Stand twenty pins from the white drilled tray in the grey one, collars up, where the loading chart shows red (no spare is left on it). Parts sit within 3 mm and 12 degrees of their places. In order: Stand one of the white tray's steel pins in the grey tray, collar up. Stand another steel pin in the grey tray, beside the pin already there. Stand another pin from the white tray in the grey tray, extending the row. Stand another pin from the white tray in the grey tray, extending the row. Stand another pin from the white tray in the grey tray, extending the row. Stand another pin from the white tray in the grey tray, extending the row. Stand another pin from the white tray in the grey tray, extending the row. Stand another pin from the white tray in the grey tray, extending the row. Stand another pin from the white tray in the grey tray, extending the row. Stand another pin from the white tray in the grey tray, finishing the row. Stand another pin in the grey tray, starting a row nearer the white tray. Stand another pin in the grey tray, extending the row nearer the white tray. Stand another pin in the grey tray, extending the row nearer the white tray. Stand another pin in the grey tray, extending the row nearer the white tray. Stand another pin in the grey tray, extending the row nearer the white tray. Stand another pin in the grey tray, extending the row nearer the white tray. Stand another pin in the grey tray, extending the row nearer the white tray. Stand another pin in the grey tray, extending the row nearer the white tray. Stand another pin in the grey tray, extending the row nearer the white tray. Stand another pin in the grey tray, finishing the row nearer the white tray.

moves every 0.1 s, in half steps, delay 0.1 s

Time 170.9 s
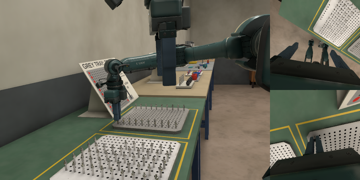C511 R477572460500600500536500593013e548512485 L512515347500600500504500600110e536478278

hold
hold
hold
hold
R501490499
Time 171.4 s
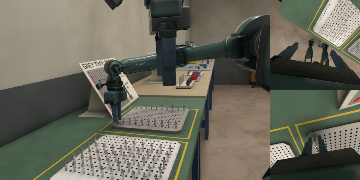C511 R477572460500600500536500593020e548512485 L512515347500600500504500600110e536478278

R500480497
R499464499
R500448500500500500540
R501428501500500500540e497462503
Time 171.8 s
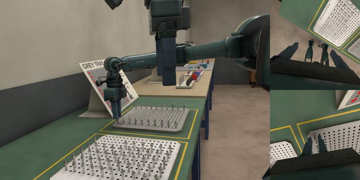C511 R477566460500600500536500593020e548509486 L512515347500600500504500600110e536478278

R500416500499500499540
R500410500500500500540
R500412500500500500540
R501424499500500500540
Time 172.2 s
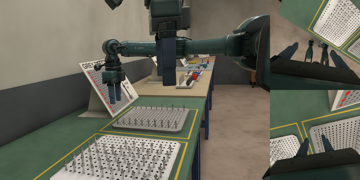C511 R477547460499600500536500593053e547500486 L512515347500600500504500600110e536478278

R501440499501500499540
R500458500501500499540
R499474499500500500535
hold
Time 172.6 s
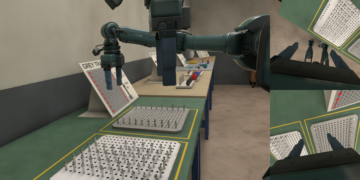C511 R477535460500600501536500593089e547496484 L512515347500600500504500600110e536478278

R500498500
hold
hold
hold
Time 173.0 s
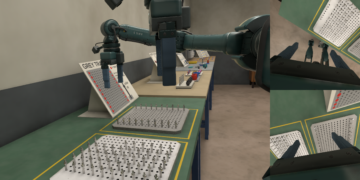C511 R477534460500600500536500593110e546496484 L512515347500600500504500600110e536478278

hold
hold
hold
hold
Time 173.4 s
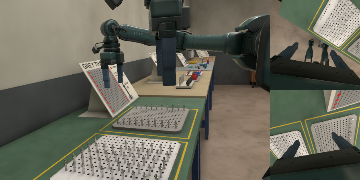C511 R477534460500600500536500593110e546496484 L512515347500600500504500600110e536478278

hold
hold
hold
hold
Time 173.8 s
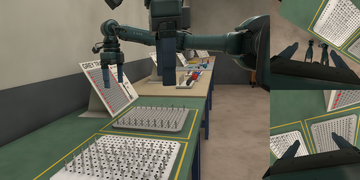C511 R477534460500600500536500593110e546496484 L512515347500600500504500600110e536478278

done
